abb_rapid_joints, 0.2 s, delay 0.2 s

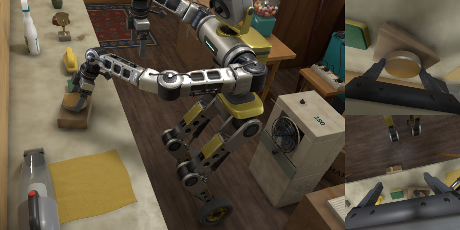R joints 114 28 -83 100 -66 103 -104, 383 -81 260, 0 0 -100, 0 100 0, 110. L joints 83 -5 -77 44 57 -77 49, 639 -23 75, 42 0 -91, 0 100 0, 88. Torso joints 329. Camera 703 980 883, -33 -68 -65, -93 34 12
T_ROB_R: MoveAbsJ [113.8,28.3,-83.3,100.0,-65.7,103.4,-104.1], vmax, fine, tool0;
T_ROB_R: g_MoveTo 110.0;
T_ROB_L: MoveAbsJ [82.7,-5.1,-77.0,43.7,56.6,-77.1,48.9], vmax, fine, tool0;
T_ROB_L: g_MoveTo 88.3;
Set_torso [329.4];

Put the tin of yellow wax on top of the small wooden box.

T_ROB_L: MoveAbsJ [81.9,-5.5,-77.2,43.0,56.1,-76.1,48.8], vmax, fine, tool0;
T_ROB_L: g_MoveTo 82.5;
